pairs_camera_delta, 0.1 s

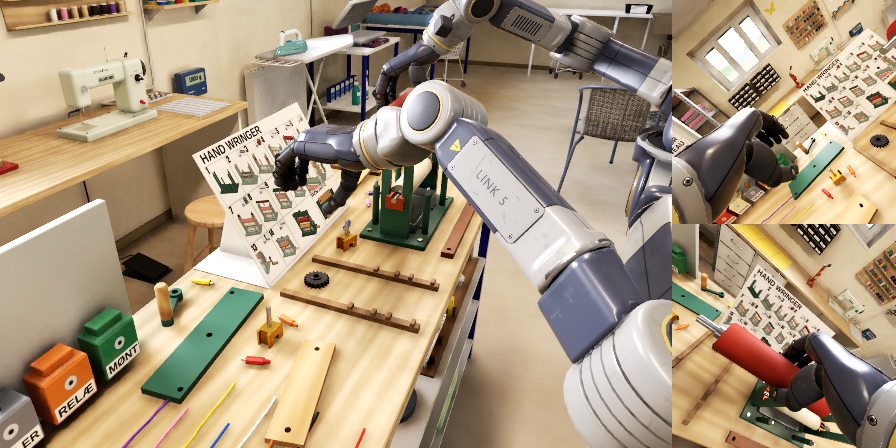R 122 -212 986, 0 89 46, -92 -18 34, 39, tips 16 20 124, 21 74 125, 4 73 125, -12 73 121, -27 72 109. L -29 -43 703, -33 68 66, 70 64 -31, 42, tips 15 -18 124, 21 -75 125, 4 -75 125, -13 -76 122, -27 -78 109. Base. Camera 600, 0 -88 -47

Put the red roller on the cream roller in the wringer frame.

R: position x=+16 y=-25 z=+42 rotation rx=+0.1 ry=-0.2 rz=-0.3 grip=-15 thumb thumb_x=+0 thumb_y=+41 thumb_z=-16 index index_x=+0 index_y=-23 index_z=-6 middle middle_x=+1 middle_y=-13 middle_z=-4 ring ring_x=+0 ring_y=-6 ring_z=-1 little little_x=+0 little_y=-2 little_z=+0 | L: position x=+0 y=+0 z=+0 rotation rx=+0.1 ry=+0.0 rz=+0.0 grip=+1 thumb thumb_x=+0 thumb_y=+0 thumb_z=+0 middle middle_x=+0 middle_y=+0 middle_z=+0 ring ring_x=+0 ring_y=+0 ring_z=+0 little little_x=+0 little_y=+0 little_z=+0 | base forward=+0 left=+0 turn_left=+0.0
